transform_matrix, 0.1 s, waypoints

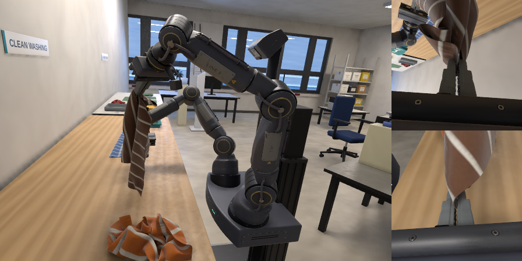R 472 -113 921, -12 89 -44, 99 14 1, 2. L 486 146 1241, 40 -63 -67, 84 55 -1, 3. Base. Camera 455 839 1318, -21 -94 -28, -98 19 7
right matrix: -0.074 0.990 -0.121 0.472 0.433 0.142 0.890 -0.113 0.898 0.014 -0.439 0.921; gripper: 0.002
left matrix: -0.372 0.838 0.400 0.486 0.552 0.546 -0.630 0.146 -0.746 -0.014 -0.665 1.241; gripper: 0.003
base: 0.000 0.000 0.000

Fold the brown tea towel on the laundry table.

right matrix: -0.077 0.994 -0.072 0.455 0.500 0.102 0.860 -0.147 0.862 0.030 -0.505 0.947; gripper: 0.000
left matrix: -0.268 0.894 0.360 0.469 0.644 0.444 -0.623 0.154 -0.716 0.065 -0.695 1.231; gripper: 0.000
base: 0.000 0.001 0.000
